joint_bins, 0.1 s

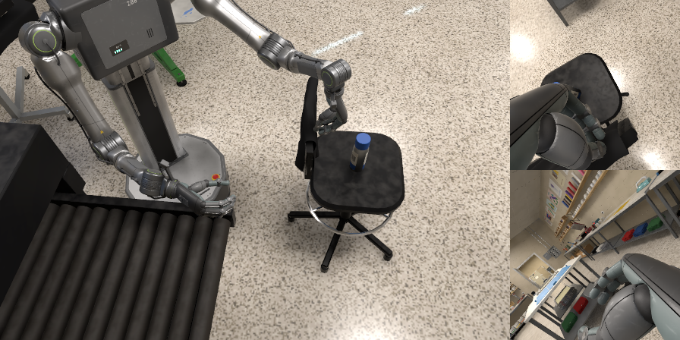R joints 23 1 90 48 -41 42, 759 -47 1048, 29 94 -18, 96 -29 0, 44, tips 18 25 148, 25 87 149, 5 87 149, -15 88 145, -33 90 130. L joints 47 29 66 28 -112 56, 727 379 996, -34 -49 -80, -49 -63 60, 2, tips 18 -46 148, 25 -66 149, 5 -66 149, -15 -66 145, -33 -69 130. Torso joints 839. Camera 1396 -335 2145, -48 30 -82, 61 79 -7

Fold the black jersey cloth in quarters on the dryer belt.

128 128 128 128 128 128 99 128 128 128 128 128 128 128 128 128 128 128 128 128 128 128 126 126 134 122 128 129 17 128 128 128 128 128 128 128 128 128 128 128 128 128 127 128 128
